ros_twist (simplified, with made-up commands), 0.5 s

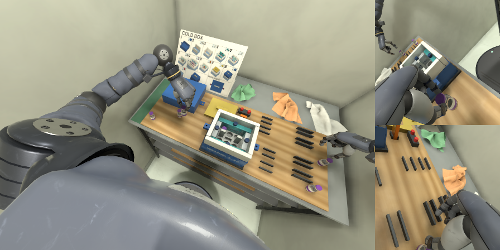R 563 -425 127, -6 -4 -100, 78 62 -7, 27, tips 15 18 124, 16 75 126, 7 43 74, -10 40 66, -22 39 60. L 436 217 198, -1 -3 -100, 25 97 -3, 7, tips 15 -31 124, 16 -63 125, 6 -44 66, -9 -40 58, -21 -40 53. Base. Camera 109 31 684, 44 23 -87, 45 -89 0

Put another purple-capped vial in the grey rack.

right_twist: {linear: {x: -0.019, y: -0.098, z: -0.054}, angular: {x: -0.03, y: 0.03, z: 0.22}}
right_gripper: {position: 0.027}
right_thumb: {thumb_x: 0.000, thumb_y: 0.000, thumb_z: 0.000}
right_index: {index_x: 0.000, index_y: 0.000, index_z: 0.000}
right_middle: {middle_x: 0.000, middle_y: 0.000, middle_z: 0.000}
right_ring: {ring_x: 0.000, ring_y: 0.000, ring_z: 0.000}
right_little: {little_x: 0.000, little_y: 0.000, little_z: 0.000}
left_twist: {linear: {x: 0.035, y: -0.232, z: 0.063}, angular: {x: -0.05, y: 0.00, z: 0.72}}
left_gripper: {position: 0.000}
left_thumb: {thumb_x: 0.000, thumb_y: 0.000, thumb_z: 0.000}
left_index: {index_x: 0.000, index_y: 0.000, index_z: 0.000}
left_middle: {middle_x: 0.000, middle_y: -0.002, middle_z: -0.004}
left_ring: {ring_x: -0.001, ring_y: -0.002, ring_z: -0.002}
left_little: {little_x: -0.001, little_y: -0.002, little_z: -0.002}
cmd_vel: {linear: {x: 0.000, y: 0.000}, angular: {z: 0.000}}
